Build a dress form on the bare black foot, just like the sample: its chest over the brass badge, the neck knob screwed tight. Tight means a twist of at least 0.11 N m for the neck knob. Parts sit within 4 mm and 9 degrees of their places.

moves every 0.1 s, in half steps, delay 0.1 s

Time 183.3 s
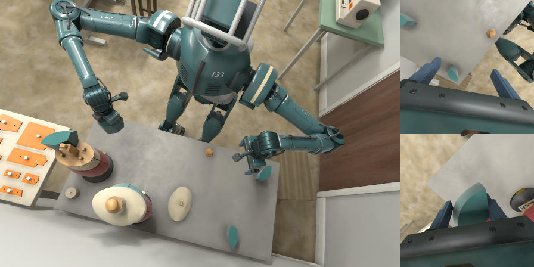C568 R442713335500600499572499431064e412649403 L578701297500600500486500599106e649668310

R491406441500576500500
R488412441500574500500
R482426444500566500500
R476446449500556500500
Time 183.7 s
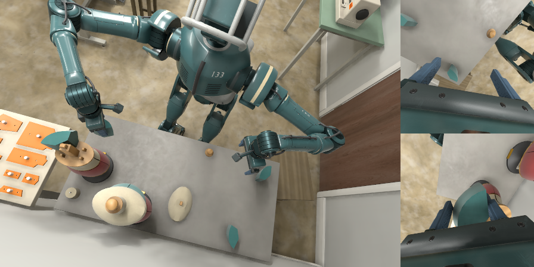C568 R440692322500600499522499403064e416639394 L578701297500600499486501599106e649668310

R469474453500540500500e520480466
R463498455499526501500
R465514464499516501500
R472524474
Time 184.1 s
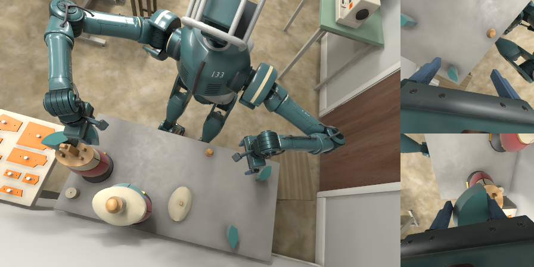C568 R433685311500600499489499401064e421636384 L578701297500600500486501599106e649668310

R477522480
R482518486
hold
R499504499
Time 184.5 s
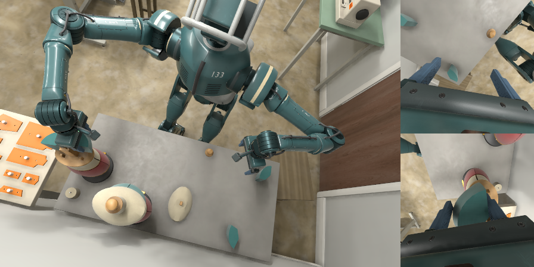C568 R429690307500600499487499401064e421638382 L578701297500600500486500599106e649668310

R500500500
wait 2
R499502499500502500500
R497504497
R497506497
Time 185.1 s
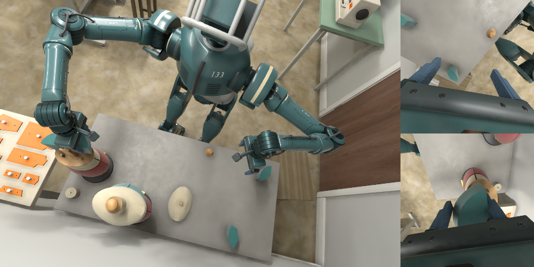C568 R429690307500600499486499401064e421638382 L578701298500600500486500599106e649668310

R499508499
R500508500
R499508501
R499510501
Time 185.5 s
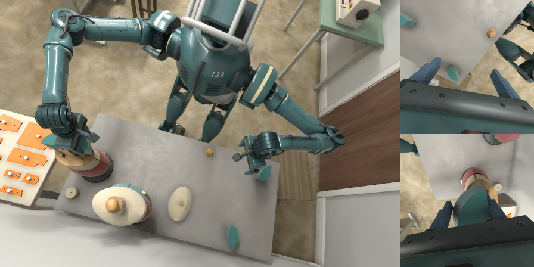C568 R428692306500600499486499401064e421639381 L578701297500600500486500599106e649668310

R499510499
R499510499
R501510499
R501510499
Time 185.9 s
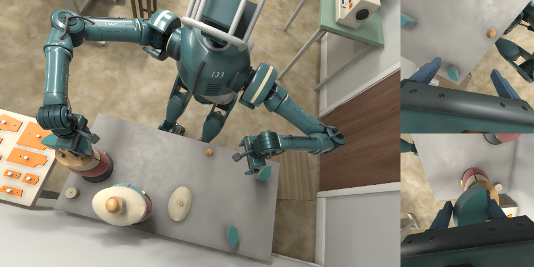C568 R428694306500600499486499401064e421640381 L578701297500600500486500599106e649668310

R500508500
R500508500
R500508500
R500506500
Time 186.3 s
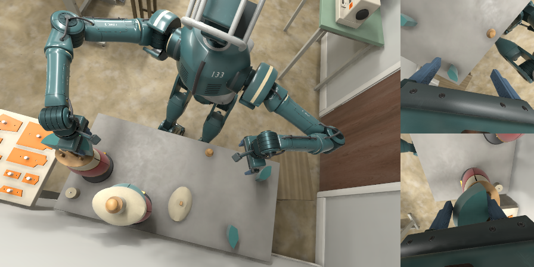C568 R428696306500600499486499401064e421641381 L578701297500600500486500599106e649668310

R500502500500500500515
hold
hold
hold
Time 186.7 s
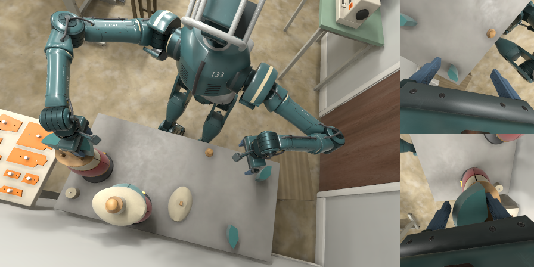C568 R428697306500600499486499401077e421641381 L578701297500600500486500599106e649668310

hold
hold
R500484500 L499504487500496500473
R500466500 L499512472500492500500
R501444501 L496522447500484500500
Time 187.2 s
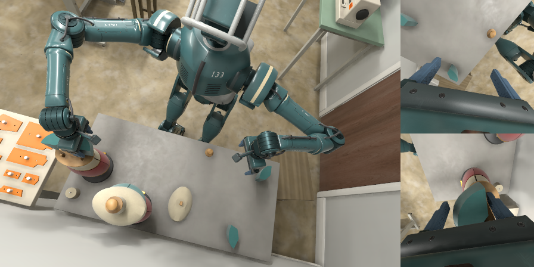C568 R428694306500600499486499401079e421639381 L578702296500600499484501599101e649668310

R503428503500498500500 L496528423500476500500
R504426507500492500500 L498536405500470500500
R505440514501480499500 L499540397500466500500
R506460527500460500500 L500544392499464501500
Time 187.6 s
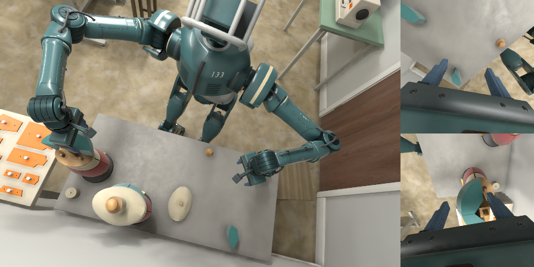C568 R429680307500600499491499400079e423634382 L577709278500600500466500594079e644673305

R508482542500444500500 L502544394497464500500
R508502554501432501500 L503544393499464499500
R509514559501426501500e477510553 L501544390497464500500
R512520559501424499500e479514554 L499546391497466500500
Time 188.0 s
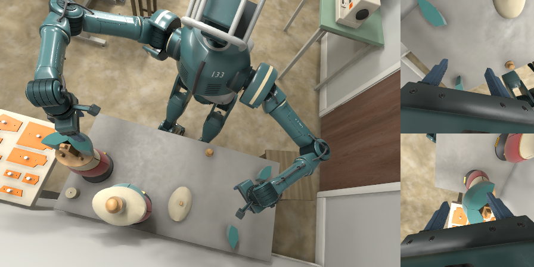C568 R430676316500600499528499404079e420635389 L578717258500600501444500583079e638677300

R515522559501424499500 L498548392497466500500
R514524557500424500500 L496554396497466500500
R512526559501424499500 L497560401497468500500
R512526559501422499500 L496568415497474500500
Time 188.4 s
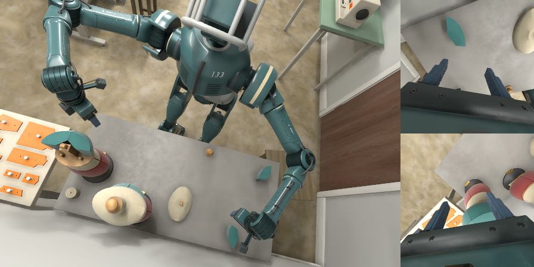C568 R433681329500600499576500435079e415639400 L578728235500600501425500566079e625683292

R511528557500422500500 L498576435497480500500e440516478
R514528557500422500500 L498572462497488500500
R514528560503422500500 L498562480
R512526562503424500500e496524552 L498548491
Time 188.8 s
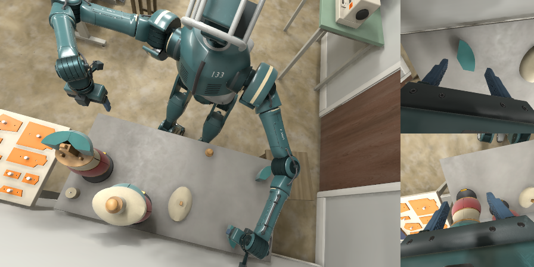C568 R435687341500600499599500489079e412646411 L578743221501600501416500554079e612687287

R514524560500424500500e500522557 L497530497
R514524560499424499500 L497512500
R514526560501422499500 L500504500500498500500
R514526560503422500500
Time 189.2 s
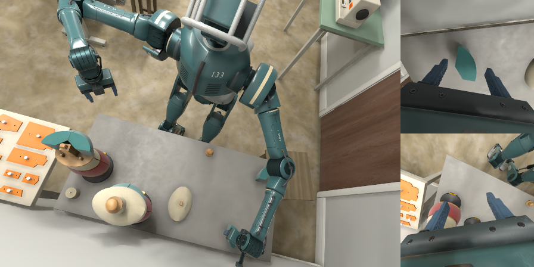C568 R438693354500600499589500545079e411652424 L577751220501600500416501554079e610690287

R515524559500426500500
R511522552500436500500
R509520543500446500500
R507514529501462499500
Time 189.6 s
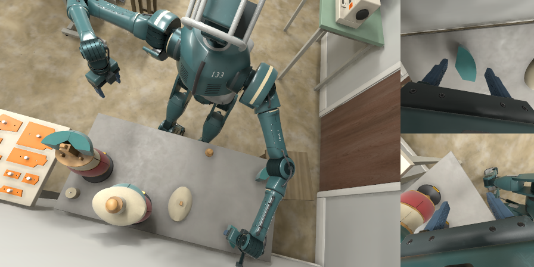C568 R440698367500600499553501585079e413659435 L577751220501600500415500553079e610690287

R506508516501476499500
R503504506
hold
R500500500500500500500
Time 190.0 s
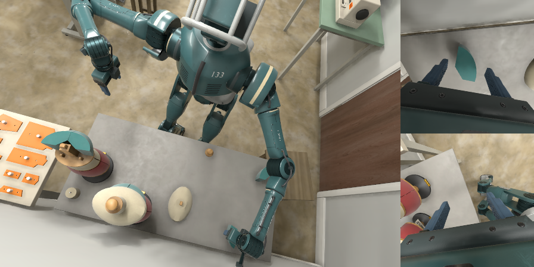C568 R442700371500600500534500594079e414661439 L577751220501600500415500553079e610690287

hold
hold
L500508500
L500518500500502500500
L500524500
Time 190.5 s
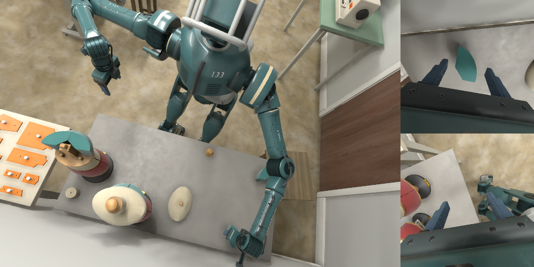C568 R442700371500600500534500594079e414661439 L578752220500600500415500553079e610690287

L500524500
L500520500
L500512500
L500506500
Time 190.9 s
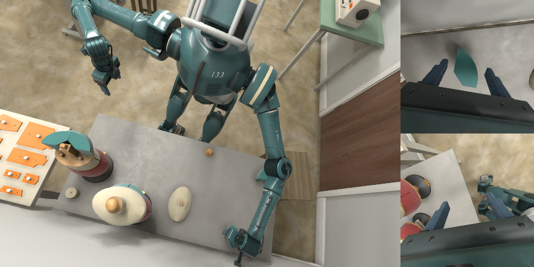C568 R442700371500600500534500594079e414661439 L578757220501600500416500554079e608692288

hold
hold
L500498500500500500460
L500498500500500500460
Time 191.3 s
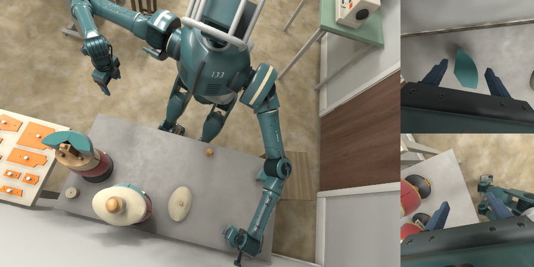C568 R442700371500600500534500594079e414661439 L578757220501600500416500554077e608692288

L500500500500500500461
hold
hold
hold
